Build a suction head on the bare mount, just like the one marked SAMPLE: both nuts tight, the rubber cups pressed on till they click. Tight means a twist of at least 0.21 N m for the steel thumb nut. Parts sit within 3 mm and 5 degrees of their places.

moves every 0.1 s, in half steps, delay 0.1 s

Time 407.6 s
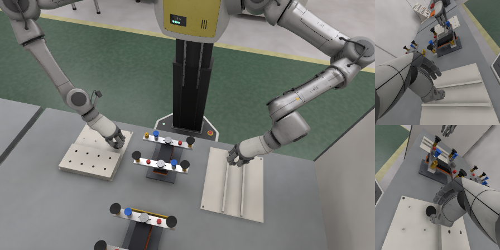C553 R435702378500600499585499448036t514525634i526576636m507577636r489543571e371592436 L560683350500600500598500519040t514477634i526421635m507421635r489457571e646607411

R500496502
hold
hold
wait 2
R502498500
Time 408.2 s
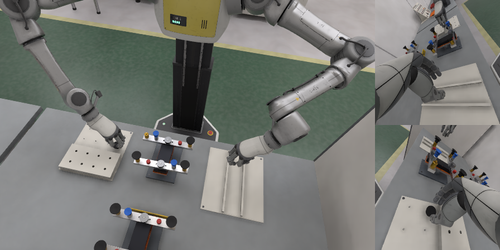C553 R435701378500600499585499448036t514525634i526576636m507577636r489543571e371592437 L560683350500600500598500519040t514477634i526421635m507421635r489457571e646607411

hold
hold
hold
R499516504t500497500i500503500m500503500
R499532506t499496500i500505500m500504500
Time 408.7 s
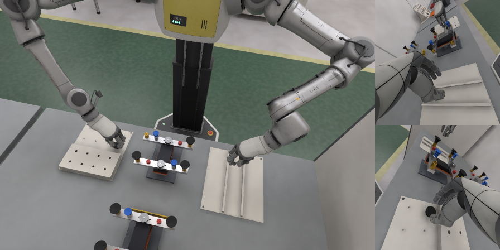C553 R435701378500600499585499448036t514525634i526576636m507577636r489543571e371592436 L560683350500600500598500519040t514477634i526421635m507421635r489457571e646607411

R497530504i500504500
R497520504
R500512502
R502506500
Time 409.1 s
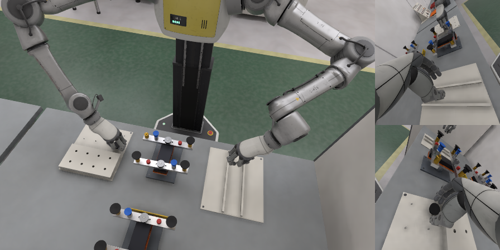C553 R434707378500600499585499448043t514521634i526581636m507580636r489543571e371597437 L560683350500600500598500519040t514477634i526421635m507421635r489457571e646607411

R502504502
hold
hold
hold
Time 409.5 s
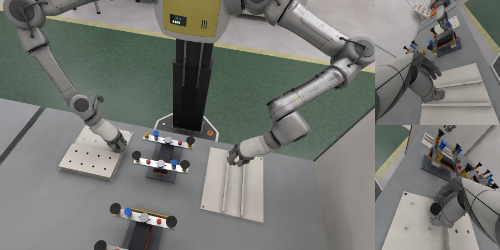C553 R435709378500600499585499448044t514521634i526581636m507581636r489543571e371599437 L560683350500600500598500519040t514477634i526421635m507421635r489457571e646607411

Rt501505500i500496500m500496500
R500500502t501506500i500494500m500494500
Rt501506500m500494500
Rt501505500i500494500m500494500
Rt501504500i500494500m500494500
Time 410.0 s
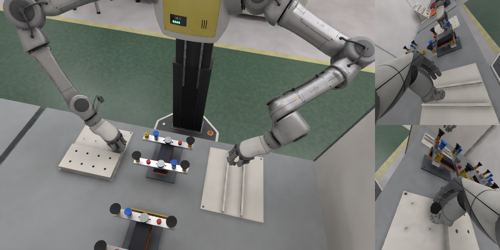C553 R435709378500600499585499448030t515527634i526574636m507574636r489543571e371599437 L560683350500600500598500519040t514477634i526421635m507421635r489457571e646607411

Rt500501500i500494500m500497500
Ri500499500m500498499
Rt501512497i499495498m500494497r500500499
Rt502524493i498491497m500490496r500500497
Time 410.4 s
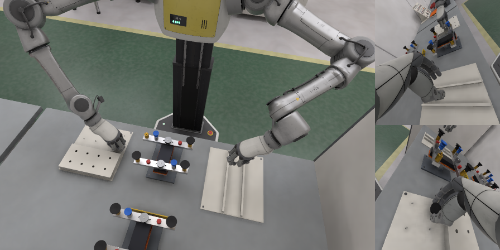C553 R435709378500600499585499448028t515527635i526571636m507572636r489543571e371599437 L560683350500600500598500519040t514477634i526421635m507421635r489457571e646607411

R498496502t503530490i498487496m499487495
R502478502500502500500t503528490m499487495r500500497
R508450501500508500500t503528491i498486496m499486495r500500497
R520440501500516500500t502527491r500500497
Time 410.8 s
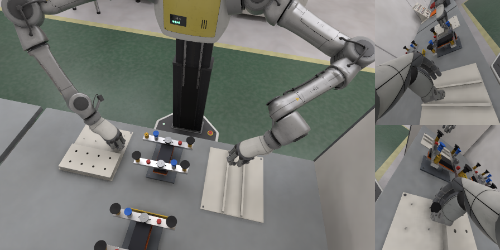C553 R435706378500600499585499447024t515530634i526570635m506571635r489543568e371597437 L560683350500600500598500519040t514477634i526421635m507421635r489457571e646607411

R534448504500526500500t502527491r500500497
R540458505500532500500t502527491r500501497
R542464503500534500500t502527491r500501497e517468470
R542466503500534500500t502527491r500501497
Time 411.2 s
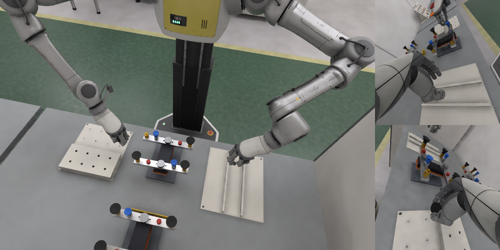C553 R442695378500600499572499430024t515530634i525570635m506571635r489544564e371587435 L560683350500600500598500519040t514477634i526421635m507421635r489457571e646607411

R540464503500534500500t502527491r500501498
R542464505500534500500t502527491
R542466505500534500500t502527491r500502499
R540468505500534502500t502527491
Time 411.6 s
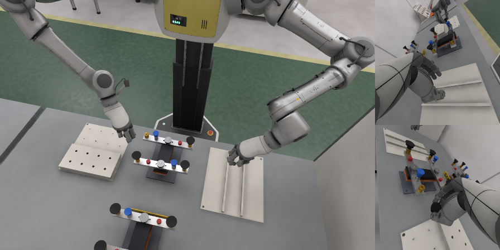C553 R451688378500600499551499414024t515530634i525570635m506571635r489545561e376581429 L560683350500600500598500518040t514477634i526421635m507421635r489457571e646607411

R539468507500534502500t502527491e533488461
R539466507500534500500t502527491e535488461
R540466505500534500500t501527491
R540468505500534502500t501527491
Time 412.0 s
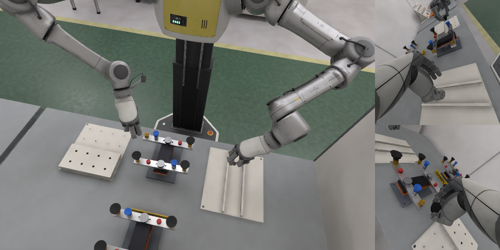C553 R460681379500600500526500403024t515530634i525570635m506570635r489547560e382579421 L560683350500600500598500518040t514477634i526421635m507421635r489457571e646607411

R540470505500534502500t501527491
R534484504498528500500t501527491
R522508502498518502500t501527491
R510520502500510502500t501527491e524518478
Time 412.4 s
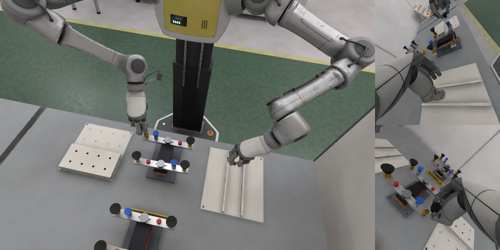C553 R468676380500600499504499400024t515530634i525570635m506570635r489547560e390579414 L561683350500600500598500518040t514477634i526421635m507421635r489457571e646607411

R504518503t501527491
R502512502t501527491
R499508504t501527491
Rt501527491
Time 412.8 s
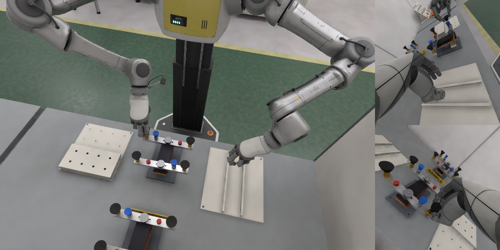C553 R469680379499600499501499400024t515530634i525570635m506570635r489547560e393583411 L560683350500600500598500518040t514477634i526421635m507421635r489457571e646607411

Rt500527491
Rt500527491
Rt500527491
Rt500527491
R498502502498500498500t500527491
R498506502497500495500t500527491
R498510502497500495500t500527491
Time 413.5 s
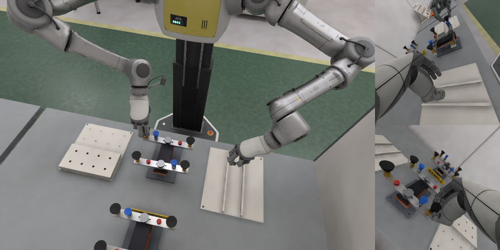C553 R469681379500600499501499400024t515530634i525570635m506570635r489547560e392585411 L561683350500600500598500519040t514477634i526421635m507421635r489457571e646607411

R498508502t500527491
R500506502t500527490
R500506502t500527490
R500506502t500527490
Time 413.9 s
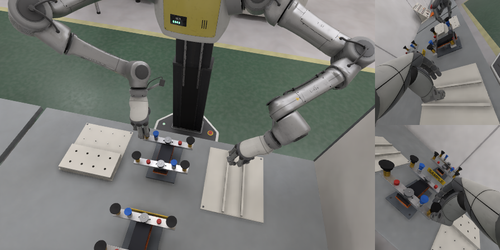C553 R469683379502600498501498400024t515530634i525570635m506570635r489547560e392587412 L561683350500600500598500519040t514477634i526421635m507421635r489457571e646607411

Rt499527491i498486495
Rt499526491
Rt499527491
Rt499527491
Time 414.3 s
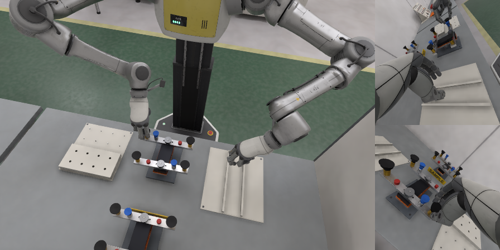C553 R469684379502600498501498400024t515530634i526570635m506570635r489547560e392587412 L561683350500600500598500519040t514477634i526421635m507421635r489457571e646607411

Rt499527491
Rt499527491
R498502502t499528490i498486495
R498506502502500502500t499528490
R498506502t499528490
R498504502t499528490
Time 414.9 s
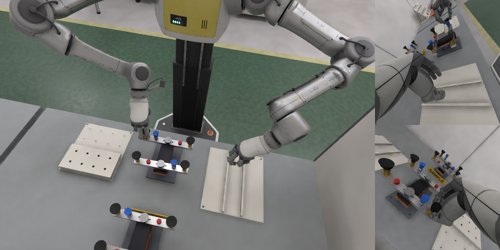C553 R469684379501600498501498400023t515530634i526569635m506570635r489547560e392587411 L561683350500600500598500519040t514477634i526421635m507421635r489457571e646607411

R498498502t499528490i498486496
R498492502t499528490
Rt499528490
R499494504t498528490
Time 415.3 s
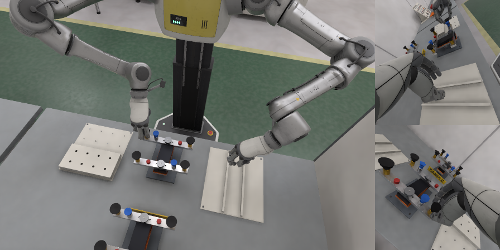C553 R469684379501600499501499400024t515530634i526570635m506570635r489547560e392587411 L561683350500600500598500519040t514477634i526421635m507421635r489457571e646607411

Rt498528490
Rt498528490
Rt498528490
R498500502t498528490
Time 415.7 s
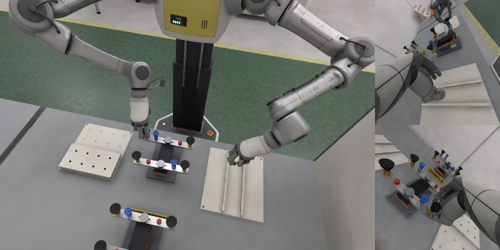C553 R469683379501600499501499400024t515530634i526570635m506570635r489547560e392587411 L561683350500600500598500519040t514477634i526421635m507421635r489457571e646607411

R498504502t498528490
R498506502t498528490e507502495
R500504502t498528490
Rt498528490
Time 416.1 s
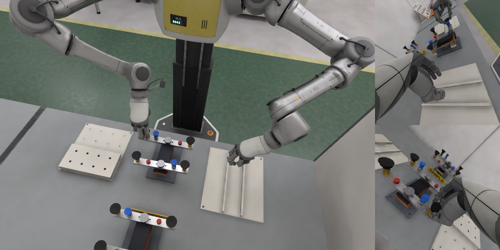C553 R469684379500600498501498400024t515530634i526570635m506570635r489547560e392587411 L561683350500600500598500519040t514477634i526421635m507421635r489457571e646607411

Rt498528490
Rt498528490
Rt498521493i498489496m500490496
Rt499507498i499496499m500496499
Rt500499500i500501500m500501500
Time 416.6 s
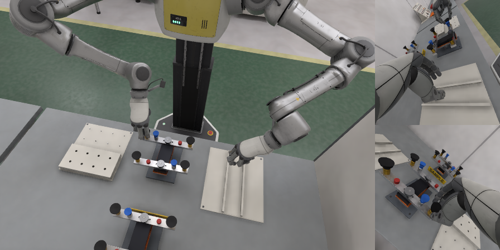C553 R469684379500600499501499400024t515530634i526569635m506570635r489547560e393587411 L561683350500600500598500519040t514477634i526421635m507421635r489457571e646607411

hold
Ri500501500m500501500
Rt500500499i500501500m500501500
Rt500498500i500503500m500503500
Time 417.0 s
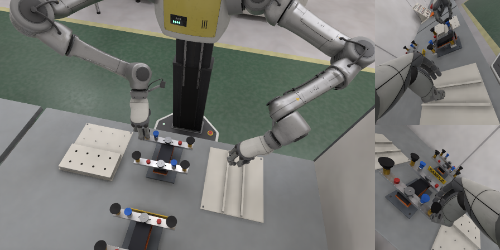C553 R469684379500600499501499400027t515528634i526571635m506572635r489547560e393587411 L561683350500600500598500519040t514477634i526421635m507421635r489457571e646607411

Rt499494500i500507500m500507500r500499503
Rt499491500i500510500m500509500r500499506
Rt499492500i500509500m501509500r500499506
Rr500499506
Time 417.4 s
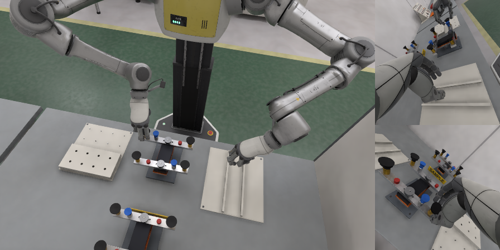C553 R469684379500600499501499400040t514522634i526578635m506578635r489546563e393587411 L561683350500600500598500519040t514477634i526421635m507421635r489457571e646607411

Rr500498505
R498494502
R498472502r500499502
R498448502
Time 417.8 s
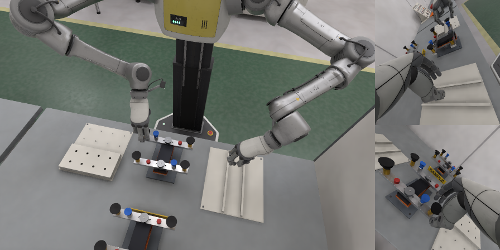C553 R469684379501600499501499400050t513518634i526583635m507584635r489544570e393587411 L561683350500600500598500519040t514477634i526421635m507421635r489457571e646607411

R489436506e488444512
R473438514e476438524
R443460523e453458549
R416484530502500502500e434472570
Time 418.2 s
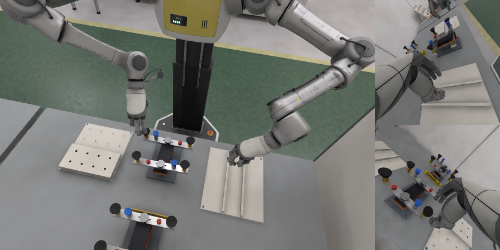C553 R466672380501600498501498400050t513517634i526583635m507584635r489543571e389576414 L561683350500600500598500518040t514477634i526421635m507421635r489457571e646607411

R403494532e429480583
R405498533e434484588
R422498528e451482575
R444498519e466488557
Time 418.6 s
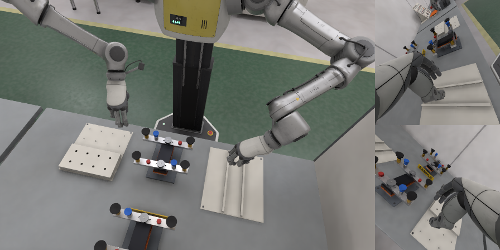C553 R447669386500600499501499400050t513517634i526583635m507584635r489543571e374571432 L560683350500600500598500518040t514477634i526421635m507421635r489457571e646607411

R470498511
R491500505
hold
hold
